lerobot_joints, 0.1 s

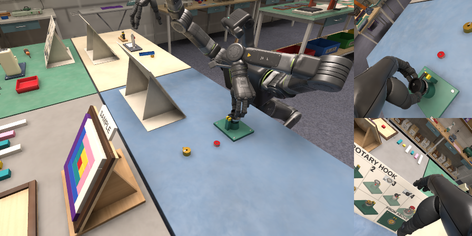R joints 153 18 -72 46 -99 110 -153, 578 -179 358, 0 0 -100, 100 0 0, 96, tips 15 -12 123, 21 106 124, 4 106 125, -13 107 122, -28 104 102. L joints 161 46 -110 123 103 -115 130, 428 258 89, 0 0 -100, -40 -92 0, 30, tips 14 -24 124, 24 -69 125, 6 -68 125, -10 -43 56, -22 -41 51. Torso joints 95. Base. Camera 963 714 568, -40 -69 -60, -86 52 -3
{"right_j1.pos": 153.2, "right_j2.pos": 18.3, "right_j3.pos": -72.2, "right_j4.pos": 45.8, "right_j5.pos": -99.0, "right_j6.pos": 109.7, "right_j7.pos": -152.8, "right_grip.pos": 100, "right_thumb_x.pos": 15.0, "right_thumb_y.pos": -12.0, "right_thumb_z.pos": 123.1, "right_index_x.pos": 21.1, "right_index_y.pos": 105.6, "right_index_z.pos": 124.2, "right_middle_x.pos": 3.9, "right_middle_y.pos": 106.3, "right_middle_z.pos": 125.3, "right_ring_x.pos": -12.5, "right_ring_y.pos": 106.7, "right_ring_z.pos": 121.6, "right_little_x.pos": -28.2, "right_little_y.pos": 104.3, "right_little_z.pos": 102.2, "left_j1.pos": 161.1, "left_j2.pos": 45.9, "left_j3.pos": -109.8, "left_j4.pos": 122.5, "left_j5.pos": 102.8, "left_j6.pos": -115.1, "left_j7.pos": 130.5, "left_grip.pos": 31, "left_thumb_x.pos": 14.2, "left_thumb_y.pos": -24.2, "left_thumb_z.pos": 124.0, "left_index_x.pos": 23.6, "left_index_y.pos": -69.2, "left_index_z.pos": 125.4, "left_middle_x.pos": 6.3, "left_middle_y.pos": -68.3, "left_middle_z.pos": 124.9, "left_ring_x.pos": -10.3, "left_ring_y.pos": -42.5, "left_ring_z.pos": 55.9, "left_little_x.pos": -21.7, "left_little_y.pos": -41.4, "left_little_z.pos": 51.1, "t1.pos": 94.9, "forward.pos": 0.0, "left.pos": 0.0, "turn_left.pos": 0.0}

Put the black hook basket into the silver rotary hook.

{"right_j1.pos": 153.3, "right_j2.pos": 18.3, "right_j3.pos": -72.2, "right_j4.pos": 45.8, "right_j5.pos": -99.0, "right_j6.pos": 109.7, "right_j7.pos": -152.8, "right_grip.pos": 100, "right_thumb_x.pos": 14.9, "right_thumb_y.pos": -12.0, "right_thumb_z.pos": 123.1, "right_index_x.pos": 21.1, "right_index_y.pos": 105.6, "right_index_z.pos": 124.2, "right_middle_x.pos": 3.9, "right_middle_y.pos": 106.3, "right_middle_z.pos": 125.3, "right_ring_x.pos": -12.6, "right_ring_y.pos": 106.7, "right_ring_z.pos": 121.6, "right_little_x.pos": -28.2, "right_little_y.pos": 104.3, "right_little_z.pos": 102.2, "left_j1.pos": 160.7, "left_j2.pos": 45.8, "left_j3.pos": -110.0, "left_j4.pos": 122.7, "left_j5.pos": 102.6, "left_j6.pos": -114.8, "left_j7.pos": 131.1, "left_grip.pos": 15, "left_thumb_x.pos": 16.2, "left_thumb_y.pos": -42.2, "left_thumb_z.pos": 120.0, "left_index_x.pos": 22.2, "left_index_y.pos": -58.2, "left_index_z.pos": 122.4, "left_middle_x.pos": 6.2, "left_middle_y.pos": -60.9, "left_middle_z.pos": 122.6, "left_ring_x.pos": -10.5, "left_ring_y.pos": -42.9, "left_ring_z.pos": 55.7, "left_little_x.pos": -21.0, "left_little_y.pos": -40.6, "left_little_z.pos": 51.7, "t1.pos": 94.9, "forward.pos": 0.1, "left.pos": 0.0, "turn_left.pos": 0.0}
